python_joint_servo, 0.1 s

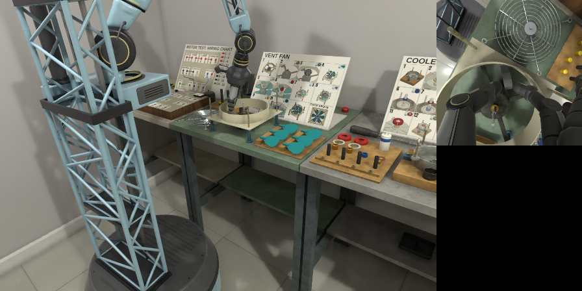R joints 37 32 4 131 25 28 -80, 457 -186 901, 0 28 -96, 92 37 11, 22, tips 0 -27 175, 30 122 159, 0 19 177, -30 120 161. Torso joints 555. Camera -541 -923 1322, 68 58 -45, 61 -79 -8
arm.servo_j([0.642, 0.559, 0.063, 2.290, 0.444, 0.491, -1.399])
arm.gripper.move(0.022)
arm.move_thumb(0.000, -0.027, 0.175)
arm.move_index(0.030, 0.122, 0.159)
arm.move_middle(0.000, 0.019, 0.177)
arm.move_ring(-0.030, 0.120, 0.161)
torso.move(0.555)

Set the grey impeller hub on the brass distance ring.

arm.servo_j([0.689, 0.571, 0.097, 2.303, 0.483, 0.458, -1.438])
arm.gripper.move(0.019)
arm.move_thumb(0.000, -0.026, 0.175)
arm.move_index(0.030, 0.124, 0.158)
arm.move_ring(-0.030, 0.124, 0.157)
